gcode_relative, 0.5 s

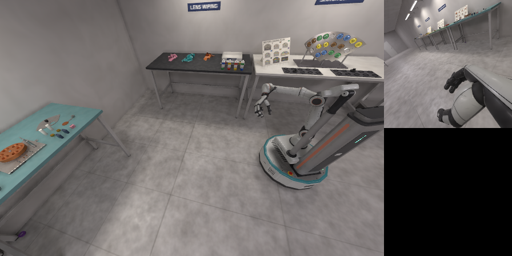R 225 403 749, -80 -17 -57, -14 99 -10, 60, tips 22 26 177, 33 107 178, 9 107 178, -14 57 94, -30 56 85. Base. Camera -656 1176 1618, 68 -3 -73, -11 -99 -6

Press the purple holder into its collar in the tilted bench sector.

G91 G1 X0.2 Y0.0 Z-0.1 A0.0 B0.0 C0.0 S60.1
M100 (base) 46.9 141.0 16.5
